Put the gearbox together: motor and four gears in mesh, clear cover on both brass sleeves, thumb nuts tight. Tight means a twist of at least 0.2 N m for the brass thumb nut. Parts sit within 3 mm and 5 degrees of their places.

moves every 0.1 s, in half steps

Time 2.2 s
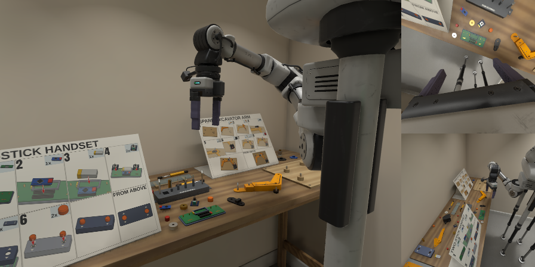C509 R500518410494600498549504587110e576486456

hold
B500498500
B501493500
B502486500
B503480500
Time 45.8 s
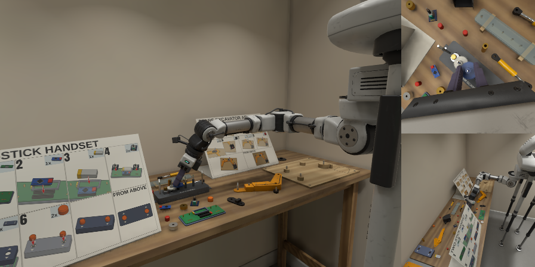C509 R471578457450586508517500599026e581526492

hold
hold
R500494500
R500474500
R500452500
R504438502
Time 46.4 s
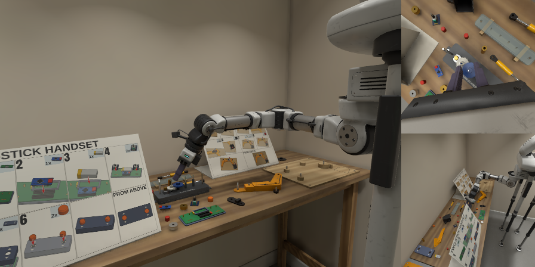C509 R471571457450586508517500599027e581523492

R518440512500504500500
R543450530500508500500
R572464548500508500500
R596476563500508500500
R608488570501508498500
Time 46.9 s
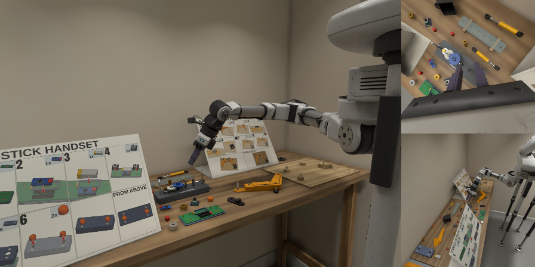C509 R488561468451586512523500597027e597517495

R612494574501508498500
R614498575498508499500
R614498575498508499500
R614498575500508500500
R612498574500510500500e620524467
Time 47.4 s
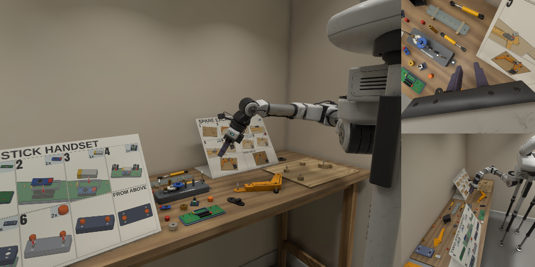C509 R519559488452586515531500595027e633520492

R612498574499510497500
R612500574499508497500
R614498575500508500500
R615498573500510500500
R612498574501510498500
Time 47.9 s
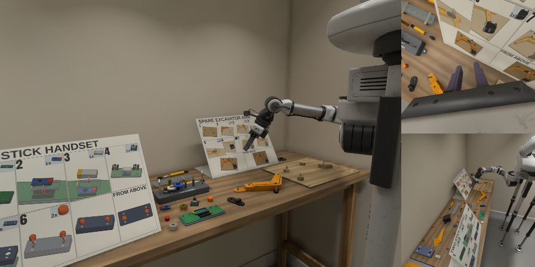C509 R549559508453586519539500592027e661526479

R612496574501510498500
R612496574500508500500
R612496574500508500500
R611498576500510500500
R611498576500510500500
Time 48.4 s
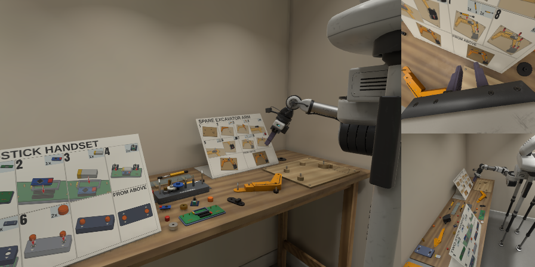C509 R580558528455586523546500589027e676529465

R606498582500508500500
R598500592501508498500
R581502603501510498500
R563504616501512498500
R536506626500512500500
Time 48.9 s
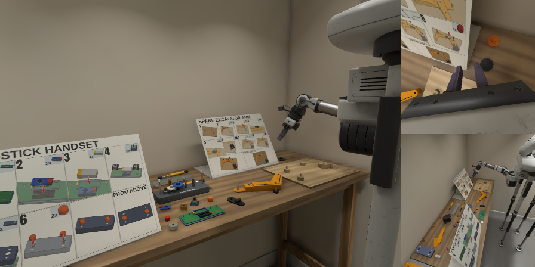C509 R602558555457587526554501584027e676530465

R510512633500512500500
R492528625501512498500
R485552608503512499500
R487568579503510499500
R490570547503508499500
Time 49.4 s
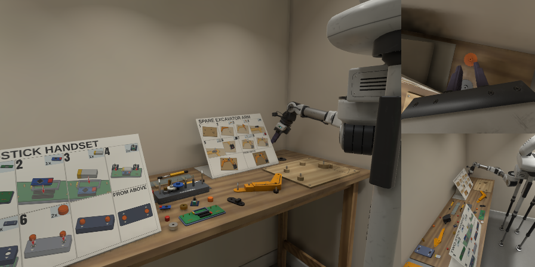C509 R601571582460587530561501579027e658531481

R492558523503508499500
R495540509
R496524503
R497514501
hold
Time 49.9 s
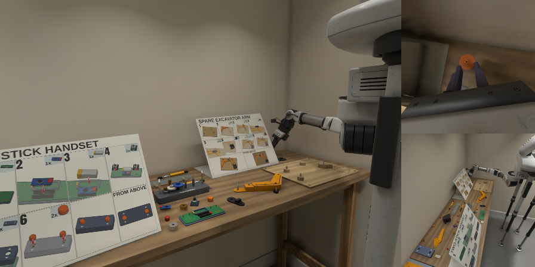C509 R600579584461586532563500577027e656535482

R500502500
hold
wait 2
R488514505
R476528510
R473536513
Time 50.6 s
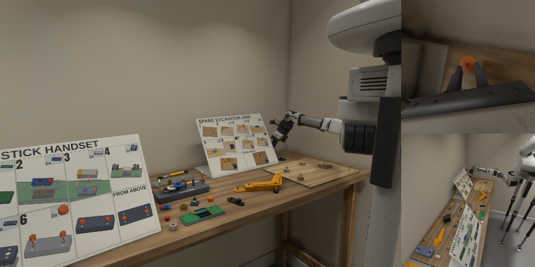C509 R598582585461586532563500578027e654537483

R480536512
R486530509
R493522505
R498514504
R500508500
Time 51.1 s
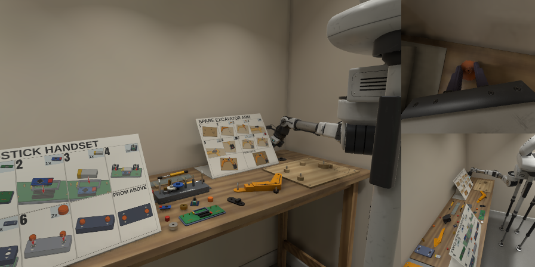C509 R595589587461586532563500578027e650540484

hold
hold
hold
R500504500498500499473
hold
hold
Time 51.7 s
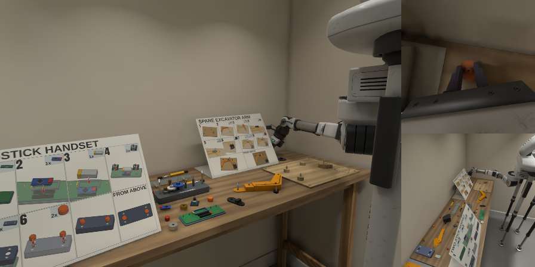C509 R595589587461587532563500578027e650540484

hold
hold
hold
R500494500
R500476500
R501446498
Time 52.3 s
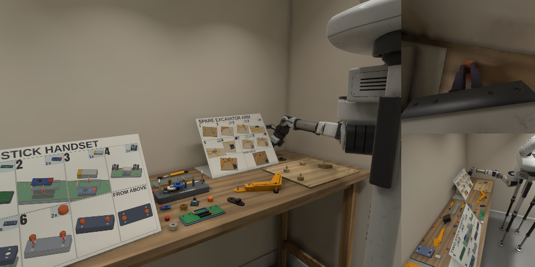C509 R595587587461587531563500577012e650538485

R504418493500498500500
R507400483500496500500
R515394467500496500500
R527408446500496500500
R535438426500494500500e568488455
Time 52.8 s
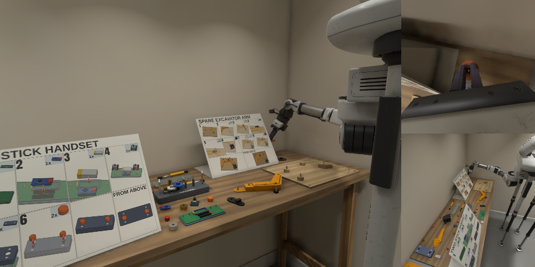C509 R598562580461587531561499579012e658527481

R527468408499494502500
R506486392497494501500
R475494386497492501500
R445500391
R420504400498494499500
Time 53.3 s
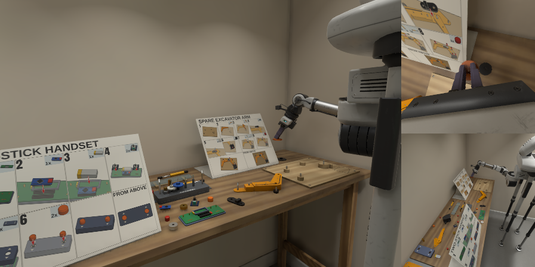C509 R596557553459586529557500582012e674528467

R406504408498494499500
R399504414
R396504419499496502500
R397504422500494500500e469496531
R395502421e462494536
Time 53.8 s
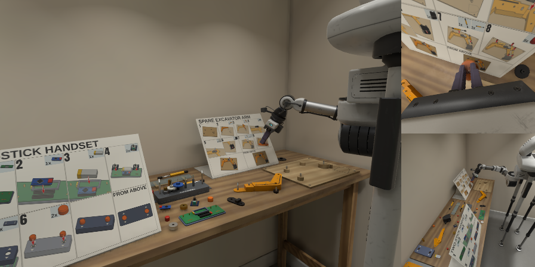C509 R569558530458587527554500584012e671526471

R395502421499496502500
R397502422499494502500
R397502422
R397502422500496500500
R397502422500496500500
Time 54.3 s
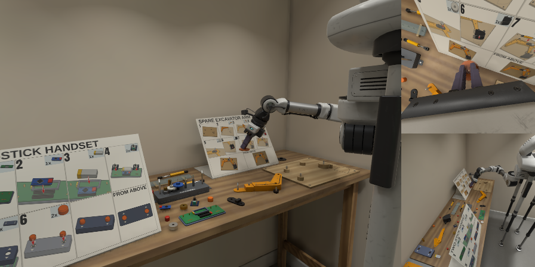C509 R541558509457587525551500586012e655521482

R396502423500494500500
R397502422
R397502422500496500500
R397502422499496502500
R397500422499494502500e381492522
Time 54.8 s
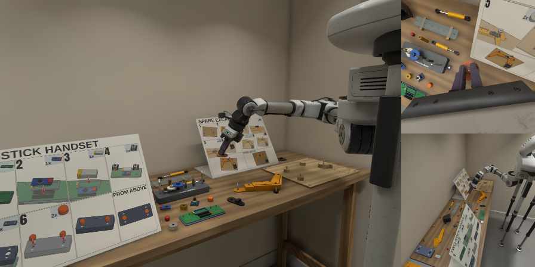C509 R513559488456587523547500588012e627516493

R397502422e374494514
R397504422500496500500
R400508423
R405514428502496501500
R421522439501496503500
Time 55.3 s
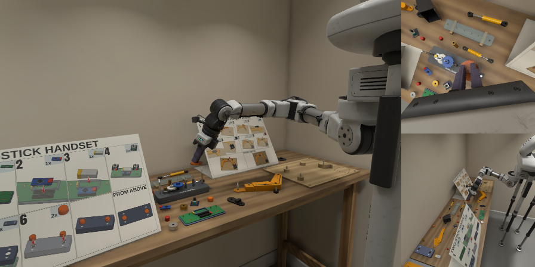C509 R486561468456587522544500590012e594514494

R442528455499496502500
R464530474
R482524488500496500500
R496518495
R500512500
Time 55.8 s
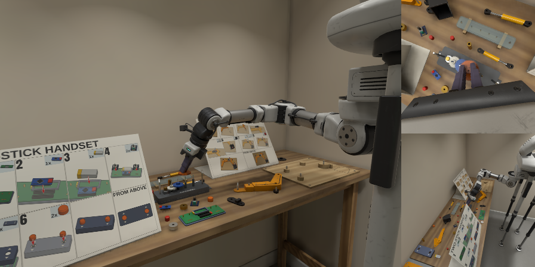C509 R477568461455587521541500591012e583517492

R500506500
R500502500
hold
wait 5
R502502501
R502506501
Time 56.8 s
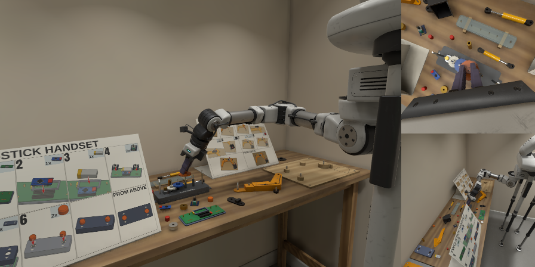C509 R477569461455587520541500591012e584517492

R502510501
R500512500
R500514500
R500516500
hold
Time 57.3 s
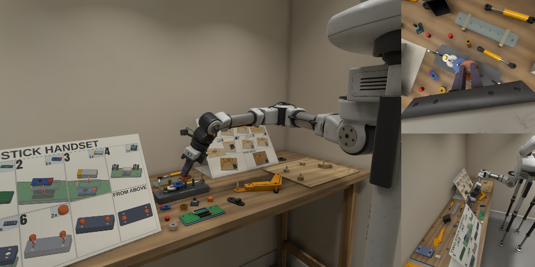C509 R478572461455587520541500591012e584519492

hold
R500500500
hold
R500502500
R500510500
R500520500
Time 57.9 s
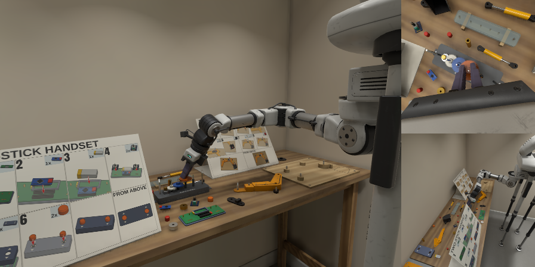C509 R478574461455587521541500591012e584520492

R500522500
R500518500
R500510500
hold
hold
R500506500500500500518
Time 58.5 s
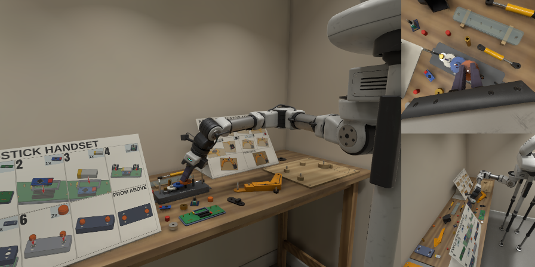C509 R478576461454586521541500591012e584522492

hold
hold
hold
hold
hold
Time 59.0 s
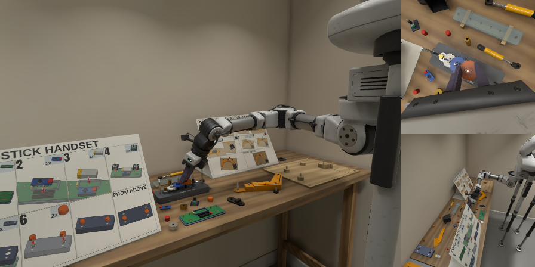C509 R478576461454586521541500591030e584522492

R498494499
R498476499
R502454501500502500500
R507442504
R523446517498506499500
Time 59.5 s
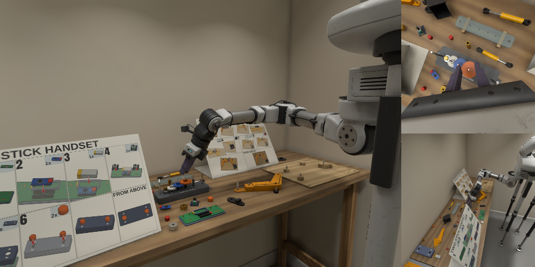C509 R478568461454586521542500591030e584517492

R547458535498510499500
R573472553499510497500
R595484565501508498500
R606496573500508500500
R608502577498510499500
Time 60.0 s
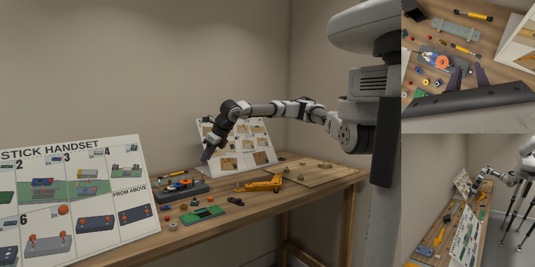C509 R502561478457587525550500586030e608514495

R608504577499510497500
R609504575499510497500
R609502575499510497500
R608502577498510499500
R608504577500510500500
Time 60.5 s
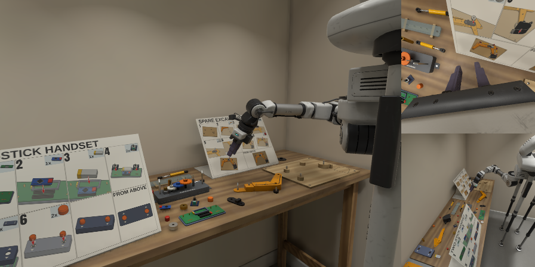C509 R531562498460587528558501581030e641518489

R608504574501510498500
R607504576499512497500
R608502579499512497500
R608502579498510499500
R605500579500510500500
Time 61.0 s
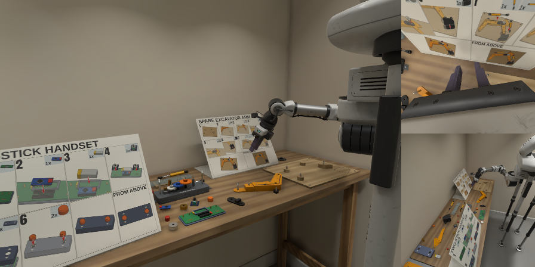C509 R560563519464588531566501575030e665522475

R604498581501510498500
R603498583499512497500
R602498585498512499500
R601496586500510500500
R600498588501510498500
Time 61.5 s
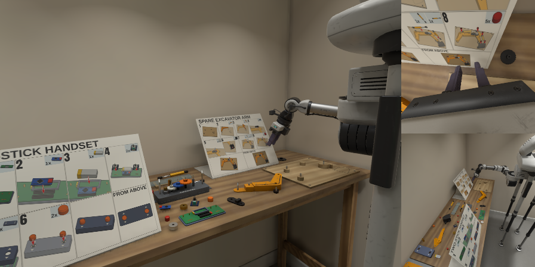C509 R588562541467588534573501569030e676524466

R597502589499512497500
R593518584498512499500
R582538576500512500500
R563554559501512498500
R538560534501510498500
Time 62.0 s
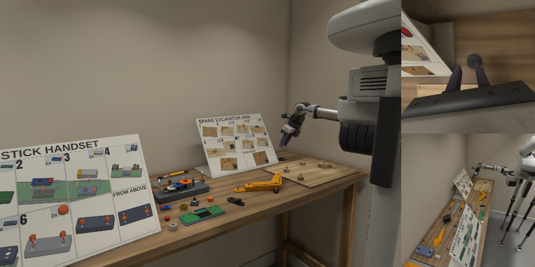C509 R609571561472589536579501561030e676528465

R518552517501508498500
R508538507
R501522503500502500500e497520501
R500514500500502500500e497516501
Re501506498
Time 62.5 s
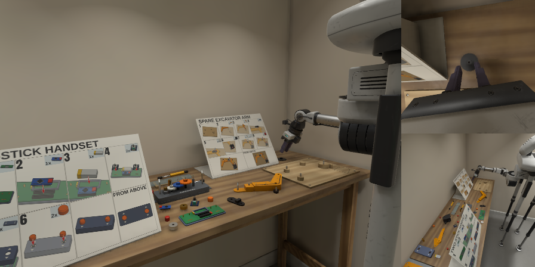C509 R611579562474589537581500558030e676534465

hold
hold
hold
hold
R493516508
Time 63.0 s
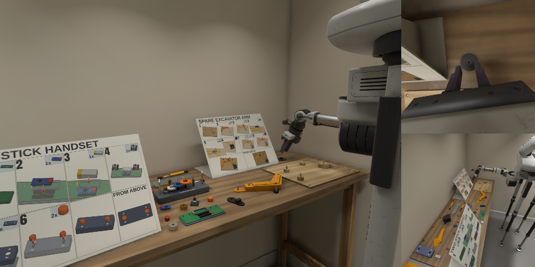C509 R611579562474589537581500558030e676534465

R489532517
R487540520
R489538517
R493530512
R496522507
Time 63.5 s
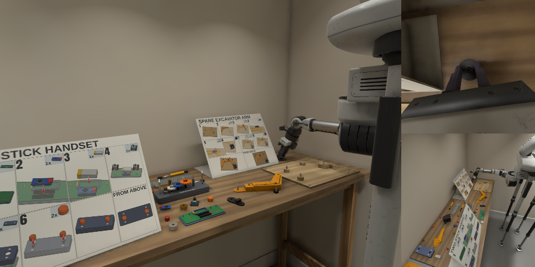C509 R608588566474589537581500558030e672538468

R499514502
R500508500
hold
hold
R500506500500500500470
hold
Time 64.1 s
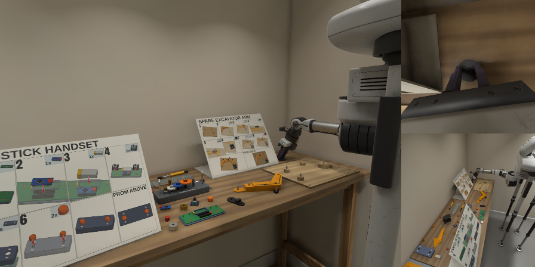C509 R608589566473589538581500558030e672538468

hold
hold
hold
hold
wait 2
R500498500
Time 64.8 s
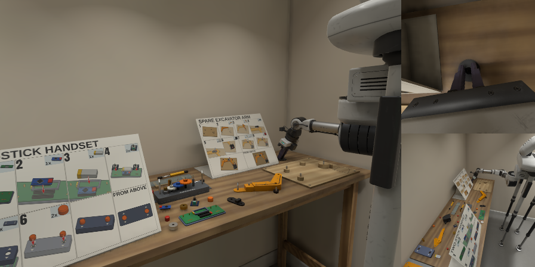C509 R608589566473589537581500558015e672538468

R500480500
R499448497500498500500
R496418491500494500500
R489402478498492499500
R479396459498488499500
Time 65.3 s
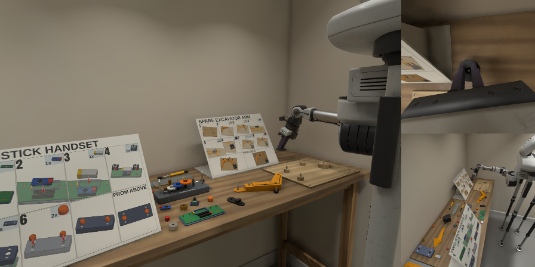C509 R606570563472589536579500562015e673531468

R467408435500488500500
R457434411500488500500
R447460396499488502500
R440482392497488501500
R430492394497488501500
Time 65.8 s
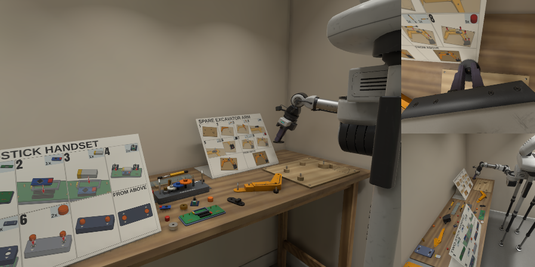C509 R593557538468589533571500570015e679522462

R421498398500488500500
R411500404500488500500
R404500409497490501500e475490530
R399502418497490501500e461488543
R395502425500490500500e449486552
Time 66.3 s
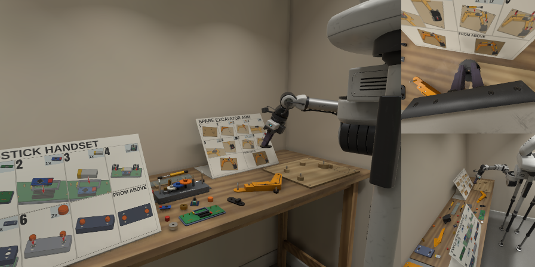C509 R568557514465589529564500577015e674519467

R392502430500490500500
R390504434499490502500
R389506436499490502500
R390504434500490500500
R389502433500490500500
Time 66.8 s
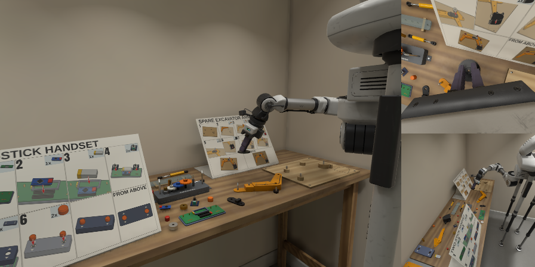C509 R538558496463589526557500582015e653514483

R388502435500490500500
R389504436501490503500
R390504434501490503500
R390504434500490500500
R389506436500492500500
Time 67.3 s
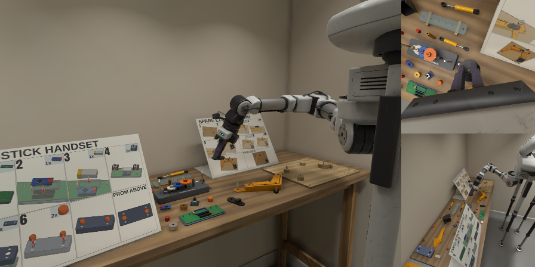C509 R508559479461589522550500587015e620509493

R393510437499492502500
R400516441499492502500
R417522451500492500500
R442530464502492501500
R464530478501492503500
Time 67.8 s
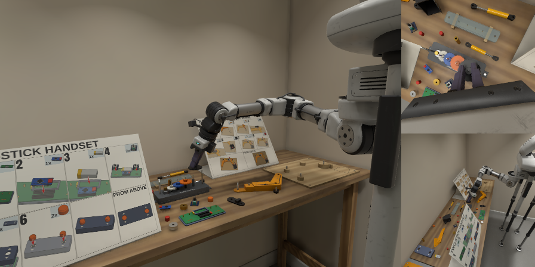C509 R486565466459589520543500590015e593510493

R484526491
R495518497500498500500
R498512499500498500500
hold
hold
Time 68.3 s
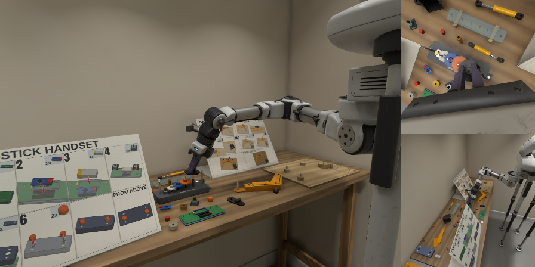C509 R485569465458589519541500591015e591512493

hold
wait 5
R502504501
R502508501
R502510501
R502512501
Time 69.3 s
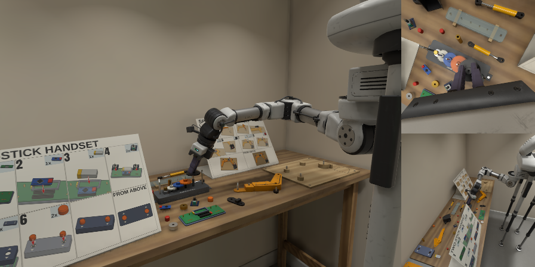C509 R485570465458589519541500591015e591513493

R500514500
R500516500
hold
hold
hold
